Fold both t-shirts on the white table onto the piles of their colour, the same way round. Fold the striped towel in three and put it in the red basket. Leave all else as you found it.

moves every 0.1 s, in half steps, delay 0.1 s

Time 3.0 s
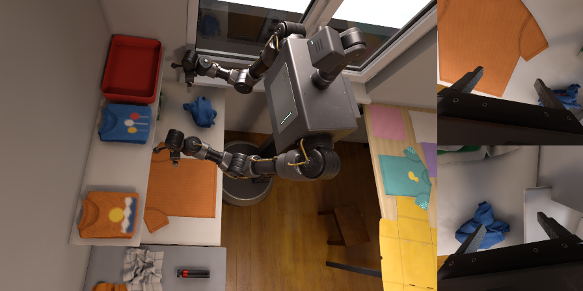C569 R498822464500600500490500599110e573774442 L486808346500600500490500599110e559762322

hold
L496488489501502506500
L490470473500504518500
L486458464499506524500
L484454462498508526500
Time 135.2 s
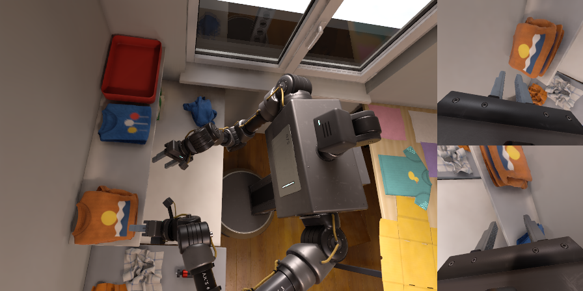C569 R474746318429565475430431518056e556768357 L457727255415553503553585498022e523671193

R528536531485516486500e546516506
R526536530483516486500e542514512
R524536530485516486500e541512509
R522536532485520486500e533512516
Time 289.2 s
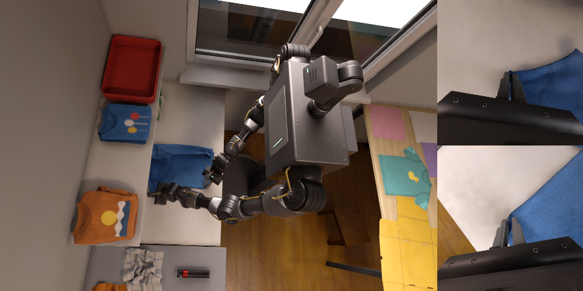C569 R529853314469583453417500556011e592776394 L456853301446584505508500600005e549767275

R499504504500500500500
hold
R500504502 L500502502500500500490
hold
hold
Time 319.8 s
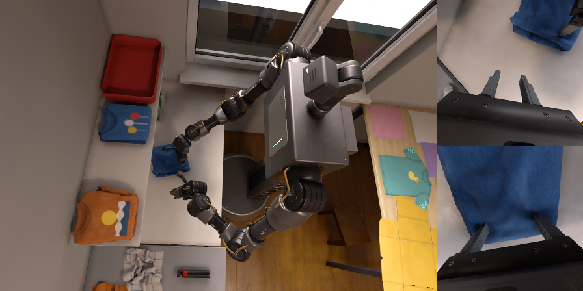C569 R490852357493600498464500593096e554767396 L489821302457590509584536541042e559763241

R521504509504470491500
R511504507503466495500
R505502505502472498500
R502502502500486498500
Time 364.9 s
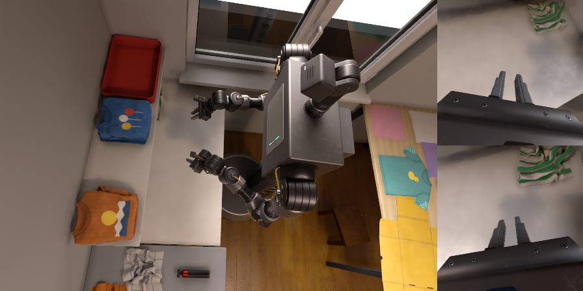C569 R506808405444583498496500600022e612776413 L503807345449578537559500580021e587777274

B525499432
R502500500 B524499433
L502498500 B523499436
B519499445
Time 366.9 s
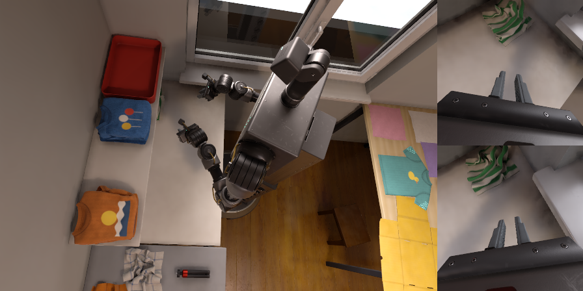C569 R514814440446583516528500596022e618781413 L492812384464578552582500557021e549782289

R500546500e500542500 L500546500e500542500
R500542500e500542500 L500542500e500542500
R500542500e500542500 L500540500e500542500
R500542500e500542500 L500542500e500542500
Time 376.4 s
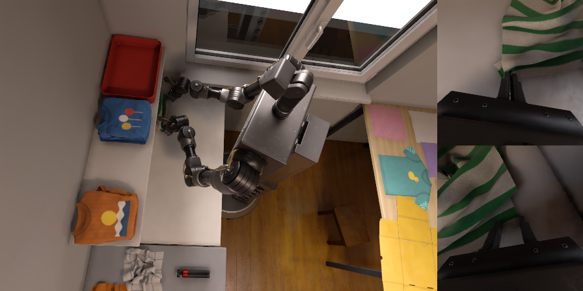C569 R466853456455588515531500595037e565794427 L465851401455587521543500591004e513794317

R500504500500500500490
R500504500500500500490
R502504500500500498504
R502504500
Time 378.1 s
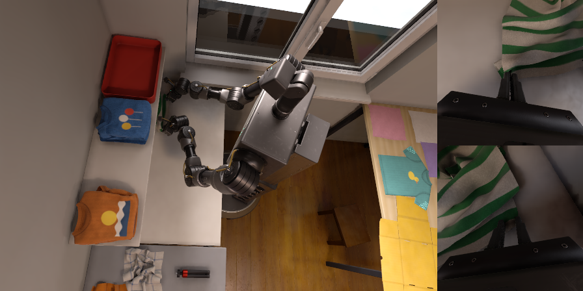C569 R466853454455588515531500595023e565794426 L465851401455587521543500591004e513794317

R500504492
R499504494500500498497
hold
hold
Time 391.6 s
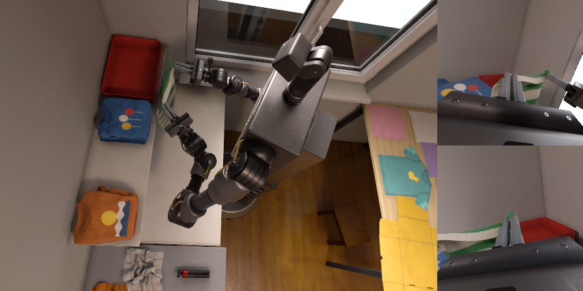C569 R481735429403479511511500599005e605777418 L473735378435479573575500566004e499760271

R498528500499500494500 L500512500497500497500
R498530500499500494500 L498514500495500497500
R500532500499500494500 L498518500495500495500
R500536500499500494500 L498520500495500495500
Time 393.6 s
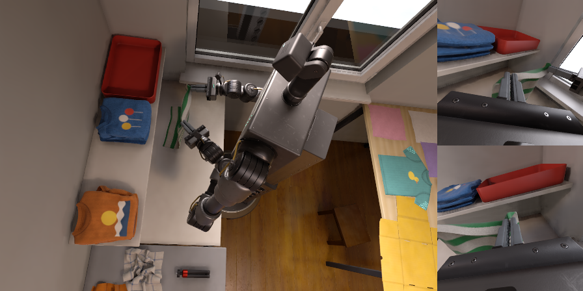C569 R502775425403522507507500600005e632772418 L494769375436520574576500566004e518768268

R543548493499496477500 L543548493486502489500e546512494
R544548494499498477500 L544550494488502489500e553512493
R544544494499498477500 L544546494488500489500e544508498
R540542495499498477500 L543542493488500489500e534506502
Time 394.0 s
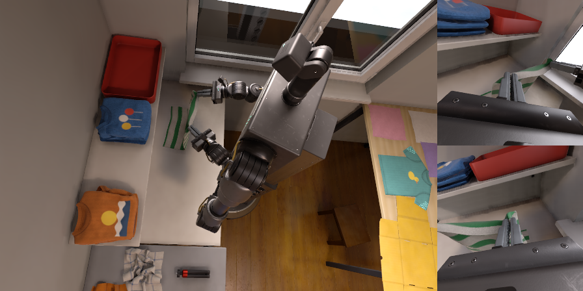C569 R512785424408538505505500600005e639770419 L503780373439532572576500565004e527770266

R534538495499498475500 L536540494486502489500
R528532496499498477500 L526532496488502491500
R515516497499498485500 L513516497493500494500
R504506499 L504504499497500497500
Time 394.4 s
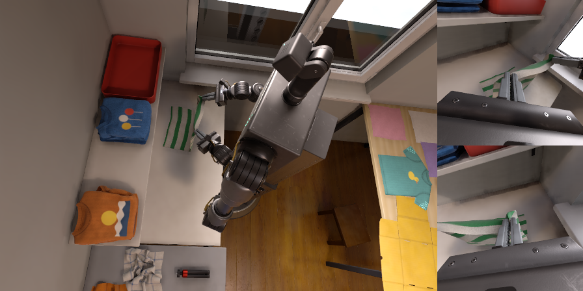C569 R519793423415552503504500600005e643768421 L510787372442543569577500564004e534771267

hold
hold
hold
hold
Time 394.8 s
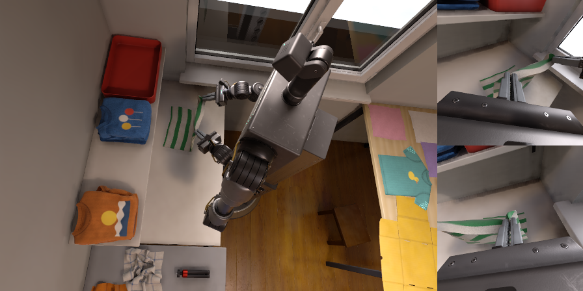C569 R519793423415553503503500600005e643768422 L511787372442544569577500564004e534771268

hold
hold
hold
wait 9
R516516500500500492500 L516520500495500497500
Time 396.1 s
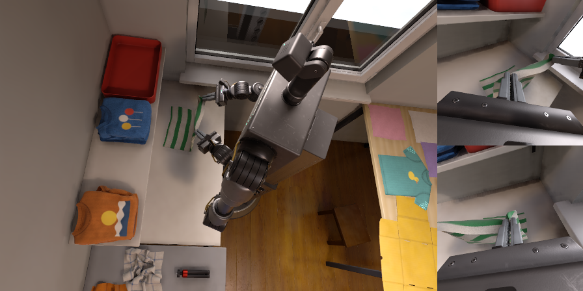C569 R519793423415553503503500600005e643768422 L511787372442544569577500564004e534771268

R535536500500500482500 L535540498492500492500e540506503
R547548500499500477500 L551552499488500489500e560506499
R553552500499500479500 L558556499488500489500
R553554500499500479500 L556560498488500491500
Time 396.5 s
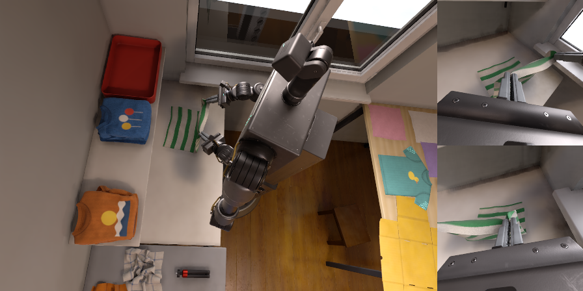C569 R526801423423563503504500600005e646767422 L518796372445551566577500564004e542772268

R548550498499500477500 L549556499488500491500
R539546499501500478500 L541548499488502489500
R535540498500500480500 L537542498486504489500
R535534498500500482500 L535538498486504489500
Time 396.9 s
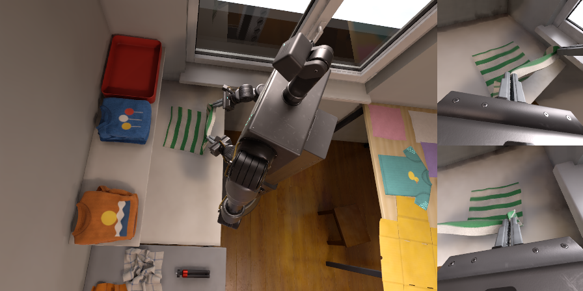C569 R536811422433575502504500600005e650764423 L529807372449560561577500564004e550773270

R533532499498500481500 L533536497488504489500
R527530500498500481500 L525534497488504489500
R516528500500500482500 L517530498488502489500
R506526499500502480500 L506528499491502486500
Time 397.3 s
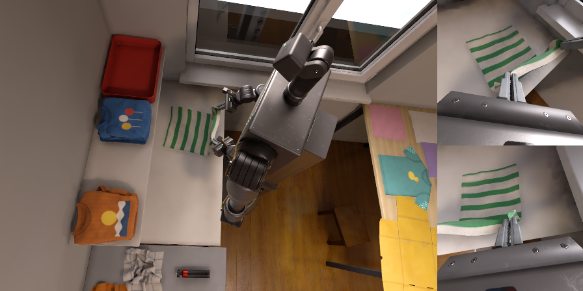C569 R542818422444583502504500600005e650764425 L535815371456570557579500562004e553773272

R498522500499504479500 L498526500494500482500e469504503
R492520500498506481500 L490524500496500481500
R485518503500506482500 L485522501496500481500
R483518502500506482500 L483520502496500481500
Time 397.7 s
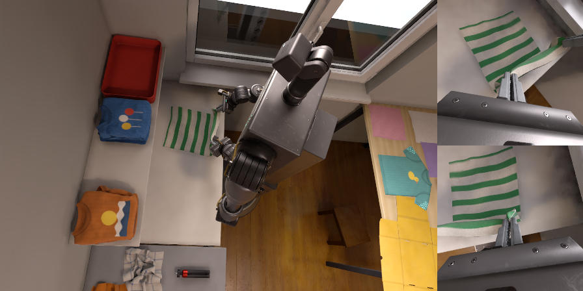C569 R542823422456590503507500600005e644767425 L534820372465577553578492562004e548774273

R483516502498506481500 L483520502497500479500
R483514502496508481500 L481518502497500479500
R481512502496508481500 L479514501497498479500
R479512501496510481500 L479512501497496479500
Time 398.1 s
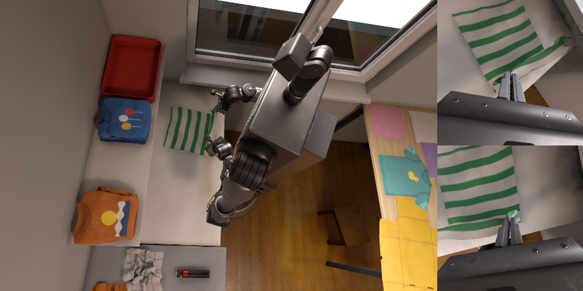C569 R538826423470595503513501599005e633772418 L530825372476583551576483563004e537773271

R475510503498510481500 L477512503495494478500
R472510504498510481500 L474512504495494476500
R472510506496508481500 L474512506497496477500
R472510504496508483500 L475512503497496477500
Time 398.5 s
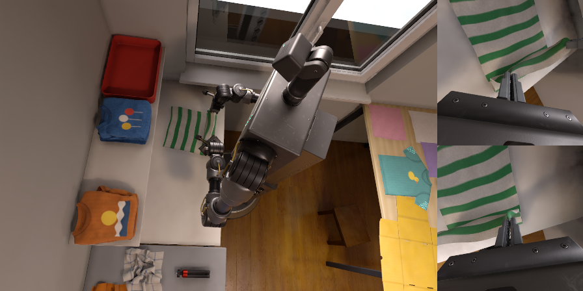C569 R532829424483599503520501598005e620776412 L525827373487587547570474567004e532772270

R473510502496510481500 L475514501497494477500
R474514504497510477500 L475518503495494476500e493508541
R474516504497510475500 L474520504493494478500e480508551
R474516504496508472500 L476520505491494475500
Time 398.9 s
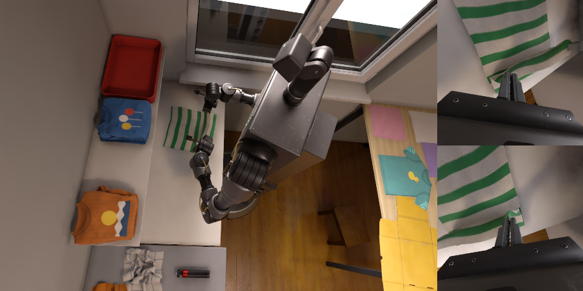C569 R527832424499600500527500596005e605777411 L519831373500590544562465571004e532773275

R481514504496508474500 L481516504491494477500
R489506502498506483500 L492508500495496485500
hold
R502498498 L502500500
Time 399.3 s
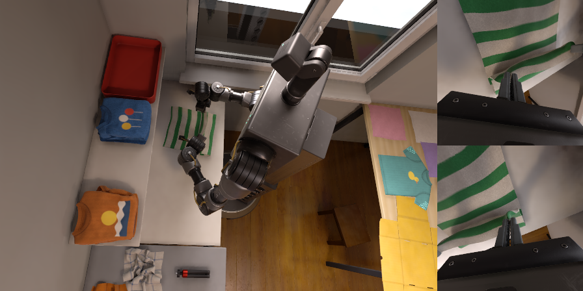C569 R523834425515599497531498595005e592777413 L516834374510591540554461575004e528775284

hold
hold
R515490499502496509500 L515488499504502511500
R532480495502492517500 L531478497509506523500
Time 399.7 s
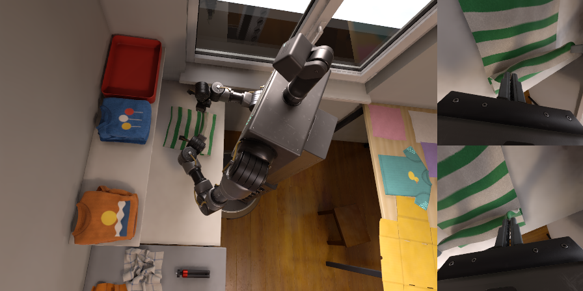C569 R523834425513599498531498595005e592777413 L516833374509591541555461574004e528775285

R547476492502492519500 L547474492510506527500
R551478493502492519500 L551476491512506527500
R551488493502492517500 L551482493511506525500
R546498494502494517500 L549492493509506523500
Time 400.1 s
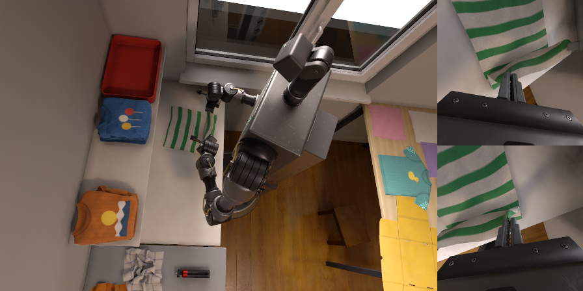C569 R533829423499600500525500597005e607777409 L526828373495588547565467569004e536773273

R542500495502496517500 L545496492507504522500
R538500496502496517500 L537498490505504522500e516498491
R525500497501496513500 L524498493503502515500e511500498
hold
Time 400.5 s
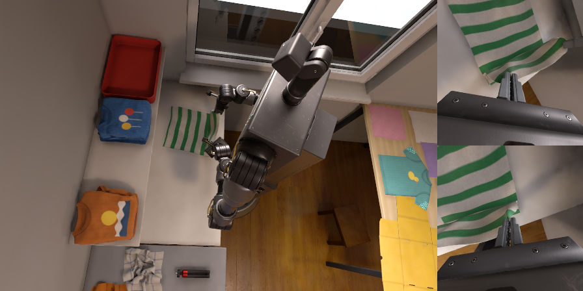C569 R542829422488599502521501598005e623775408 L535827372484584552571474565004e539772267

R498500500
L496502499500502500500
hold
hold
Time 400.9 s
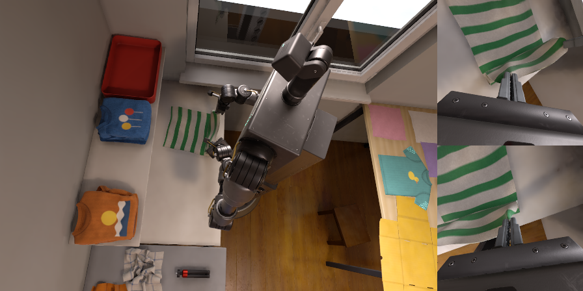C569 R542829422486599501521501598005e626774408 L535828371483584552572475565004e540772267

hold
hold
hold
R513492497 L513490499502502500500
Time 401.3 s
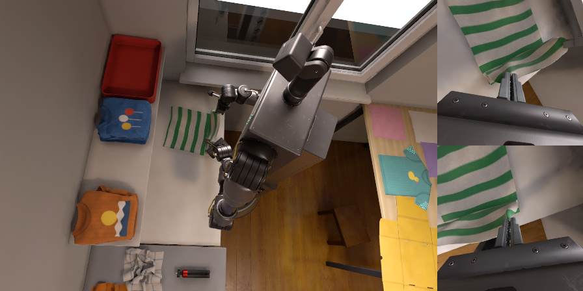C569 R542829422486599501521501598005e626774408 L535828371483584552572475565004e539772267

R530482496 L530482496506504499500
R540480495 L540480495509504498500
R541484493 L543484493509504498500
R540490495 L541490493509504498500
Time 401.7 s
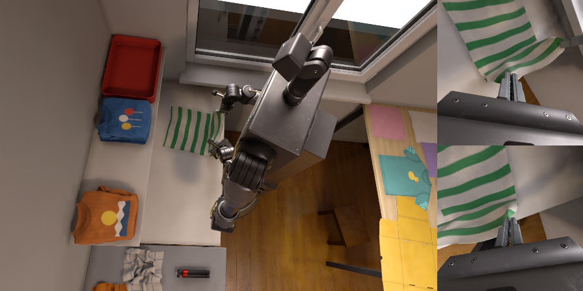C569 R548825421486599501521501598005e630773405 L541824370485582556573471562004e542771265

R538498496 L538496494506504499500
R532502495 L533500497506504499500
R526502496 L525502497507504497500
R515508497 L515510497
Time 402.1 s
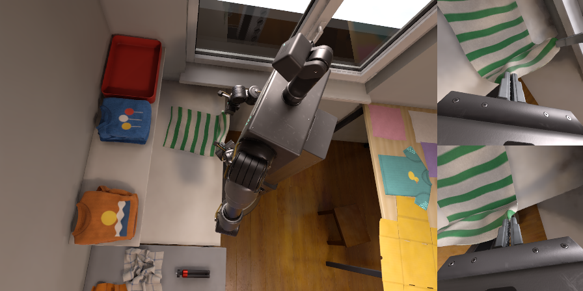C569 R556825420486599502521501598005e638770403 L549823369488579560574467558004e547770262

R504518499 L504516499
R500522500 L500520500
R500520502 L500520502
R500512500
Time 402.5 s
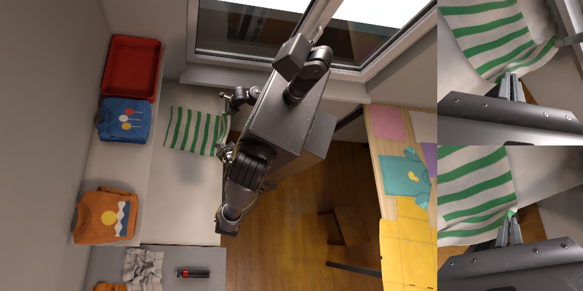C569 R557828420487599502521501598005e640769406 L550827369489578561575466557004e546770261

hold
L500500498
hold
hold
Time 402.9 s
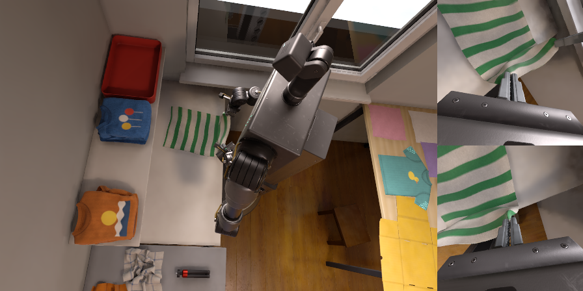C569 R557829420486599502521501598005e641769408 L550828369489578561575466557004e546770262

hold
L500500502
hold
R500500500
hold
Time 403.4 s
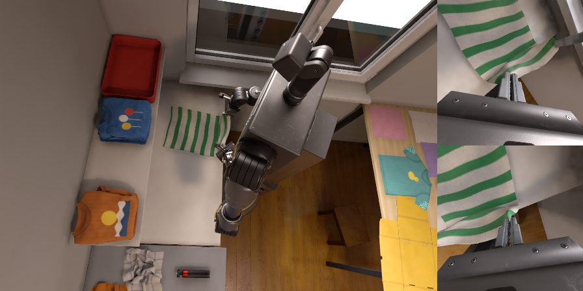C569 R557829420486599502521501598005e641769408 L550828369489578561575466557004e546770262

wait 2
R485500503499502494500 L483500502495498495500
R468500505498504489500 L466500505492496488500
R454498506499506487500 L454500506489496483500e440500513
R447500507497504485500 L451502507489496483500e435500516
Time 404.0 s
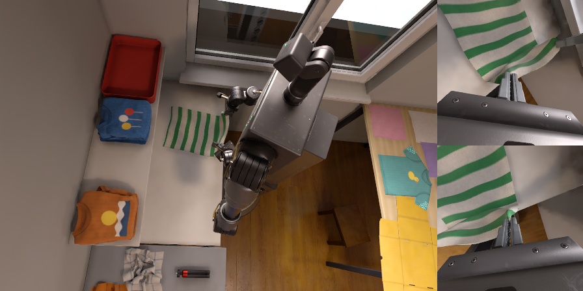C569 R554829421490599501522501597005e635771406 L547828370491580559572465560004e542771263

R447504507498504481500 L449506509488494481500
R449508507499506479500 L449512509486494480500
R453514508499508479500 L452518505486494478500
R455518508496508481500 L456522506486494478500
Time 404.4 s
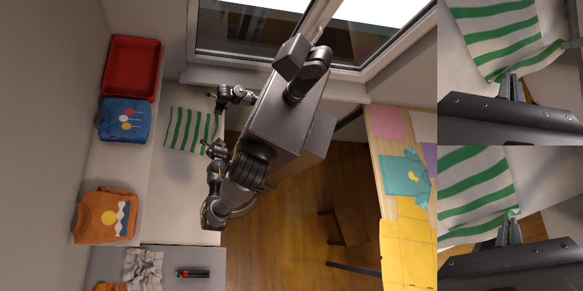C569 R543830422503600500526499597005e617776407 L536829372499586551565462566004e530771267

R462518506498506483500 L462520504486494478500
R468516505499504485500 L469518503490496481500
R474516504499504487500 L472518504492496482500
R477514503498506489500 L476518505492496482500
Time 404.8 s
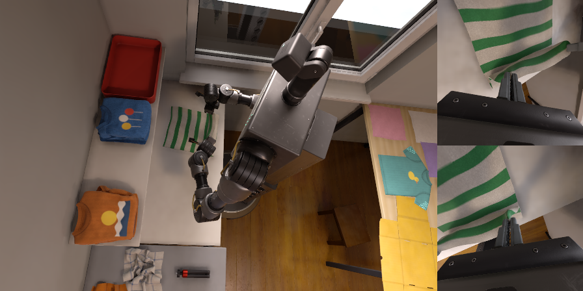C569 R535834423516599498530497595005e602777411 L527834373510589544556459572004e523772276

R481512502501506488500 L483514502491496484500
R485510501501504488500 L487510501493496484500
R494506501499502494500 L494506501496498489500
L498502500
